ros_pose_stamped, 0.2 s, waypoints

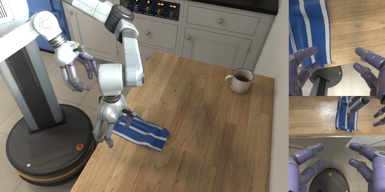R 451 276 1052, 35 35 -87, 71 -70 0, 60, tips 22 -39 176, 22 40 176, -22 40 176, -22 -40 176. L 657 304 959, 4 -5 -100, 58 -81 6, 88, tips 22 53 176, 22 -54 176, -22 -54 176, -22 53 176. Camera 1226 172 1757, -63 28 -73, 41 91 0
right_pose: {position: {x: 0.4512, y: 0.2756, z: 1.0524}, orientation: {x: -0.892, y: -0.374, z: -0.235, w: 0.096}}
right_gripper: {position: 0.0597}
right_thumb: {thumb_x: 0.0221, thumb_y: -0.0394, thumb_z: 0.1759}
right_index: {index_x: 0.0221, index_y: 0.0395, index_z: 0.1759}
right_middle: {middle_x: -0.0221, middle_y: 0.0397, middle_z: 0.1758}
right_ring: {ring_x: -0.0221, ring_y: -0.0398, ring_z: 0.1758}
left_pose: {position: {x: 0.6573, y: 0.3040, z: 0.9587}, orientation: {x: 0.952, y: 0.306, z: 0.010, w: 0.028}}
left_gripper: {position: 0.0878}
left_thumb: {thumb_x: 0.0221, thumb_y: 0.0534, thumb_z: 0.1758}
left_index: {index_x: 0.0221, index_y: -0.0536, index_z: 0.1759}
left_middle: {middle_x: -0.0221, middle_y: -0.0538, middle_z: 0.1758}
left_ring: {ring_x: -0.0221, ring_y: 0.0530, ring_z: 0.1760}

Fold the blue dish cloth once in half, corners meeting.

right_pose: {position: {x: 0.4506, y: 0.2762, z: 1.0521}, orientation: {x: -0.892, y: -0.374, z: -0.235, w: 0.096}}
right_gripper: {position: 0.0599}
right_thumb: {thumb_x: 0.0221, thumb_y: -0.0395, thumb_z: 0.1764}
right_index: {index_x: 0.0221, index_y: 0.0399, index_z: 0.1760}
right_middle: {middle_x: -0.0221, middle_y: 0.0396, middle_z: 0.1759}
right_ring: {ring_x: -0.0221, ring_y: -0.0400, ring_z: 0.1759}
left_pose: {position: {x: 0.6369, y: 0.3346, z: 0.9576}, orientation: {x: 0.953, y: 0.302, z: 0.004, w: 0.013}}
left_gripper: {position: 0.0848}
left_index: {index_x: 0.0221, index_y: -0.0495, index_z: 0.1759}
left_middle: {middle_x: -0.0221, middle_y: -0.0497, middle_z: 0.1758}
left_ring: {ring_x: -0.0221, ring_y: 0.0490, ring_z: 0.1760}
